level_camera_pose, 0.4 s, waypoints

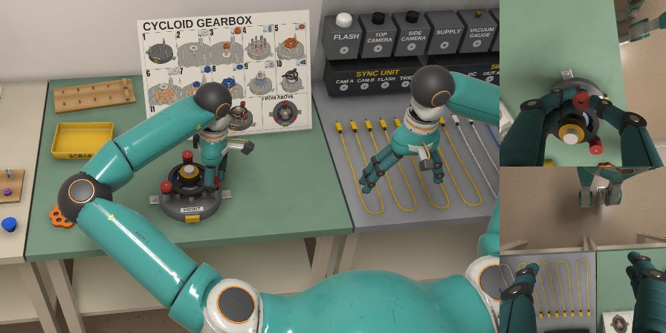R 332 875 815, 0 100 0, -99 0 -13, 126, tips 0 -75 146, 12 74 147, -12 74 147. L -41 992 908, 0 100 4, -17 4 -98, 17, tips 0 17 145, 12 -17 146, -12 -17 146. Base. Camera 1081, 3 72 69, 100 -4 0
R583719454500600500401500487126t500500500i500500500m500500500 L490748477500600504483504402017t500500500i500500500m500500500 B500500500

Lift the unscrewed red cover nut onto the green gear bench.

L490748477497600503567504426002t500484493i500512496m500511496
